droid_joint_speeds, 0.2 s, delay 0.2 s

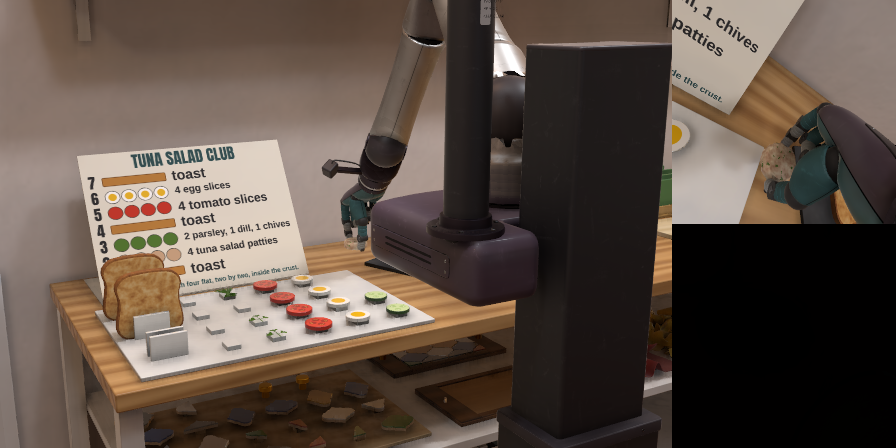R joints 16 54 10 97 20 -9 -29, 623 -65 81, 0 0 -100, 100 -9 0, 27, tips 15 17 124, 14 73 125, 7 45 62, -10 42 56, -22 42 51. Torso joints 854. Base. Camera -831 708 529, 87 -44 -24, -45 -89 -1

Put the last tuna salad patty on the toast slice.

[0.31, 0.09, -0.07, -0.24, -0.04, 0.17, 0.05, 0.88, 0.000, 0.000, 0.000, 0.000, 0.000, 0.000, 0.000, 0.000, 0.000, 0.000, 0.000, 0.000, 0.000, 0.000, 0.000, 0.000, 0.000, 0.000, 0.00]
